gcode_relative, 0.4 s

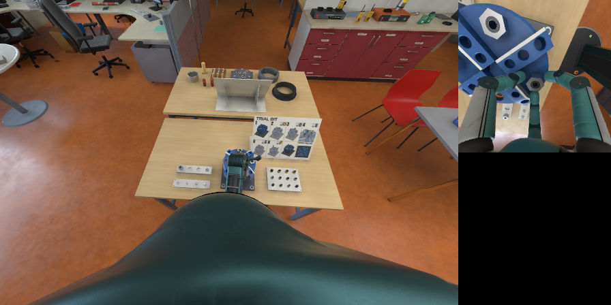R 444 -94 199, 0 0 -100, -91 42 0, 39, tips 0 -27 152, 24 14 152, -24 14 153. Camera 98 -7 964, 53 -5 -85, -9 -100 0

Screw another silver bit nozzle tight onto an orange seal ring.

G91 G1 X-0.4 Y0.1 Z-0.6 A0.0 B0.0 C0.8 S31.6
M100 (thumb) 0.0 4.4 0.0
M100 (index) -4.4 -1.6 0.0
M100 (middle) 5.1 -2.9 -0.1
